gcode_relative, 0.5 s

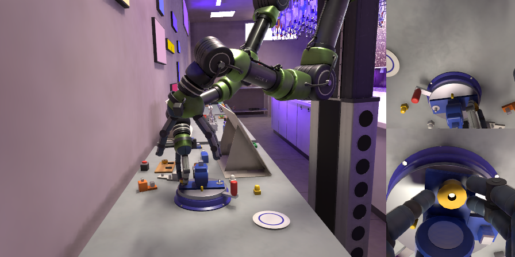R 565 78 77, 0 -1 -100, -3 -100 1, 31, tips 0 -25 145, 12 24 147, -12 23 147. L 600 320 233, 0 0 -100, 86 -50 0, 126, tips 0 75 145, 12 -74 147, -12 -74 147. Base. Camera 743 989 415, -23 -96 -18, -97 24 -4

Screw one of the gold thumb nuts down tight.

T1 G91 G1 X-0.2 Y0.7 Z-0.3 A-0.2 B-0.2 C16.3 S31.2
